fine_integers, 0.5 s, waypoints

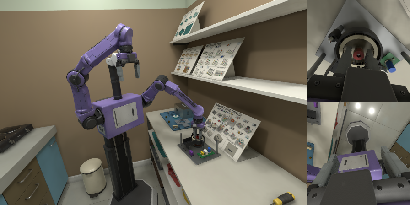R 351 -74 598, 0 0 -100, 0 -100 0, 94. L 506 365 88, 0 0 -100, 100 7 0, 31. Base. Camera 975 -497 682, -70 65 -30, 70 71 -8
35108,-7395,59796,-31387,-36,-76,9400,50629,36527,8813,-21394,-22998,53,3077,0,0,0

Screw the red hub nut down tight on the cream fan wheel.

35106,-7398,59791,-31368,-42,-93,9400,50677,36490,8812,-18155,-25671,5,2378,0,-7,1
